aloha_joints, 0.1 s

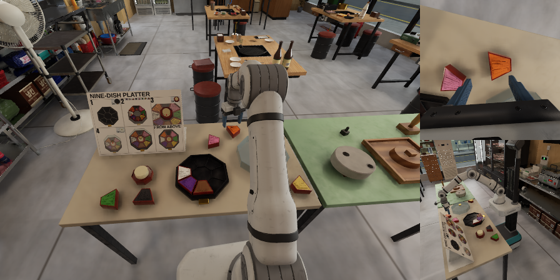R joints 7 45 76 0 59 -20, 703 -73 894, 0 0 -100, 23 -97 0, 74. Torso joints 452. Base. Camera 5 138 1486, 70 -10 -71, -14 -99 0
[0.114, 0.792, 1.323, 0.004, 1.030, -0.351, 0.67, 0.452, 0.000, 0.000, 0.000]

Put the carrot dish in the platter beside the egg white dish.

[0.136, 0.847, 1.244, -0.005, 1.044, -0.388, 0.67, 0.452, 0.000, 0.000, 0.000]
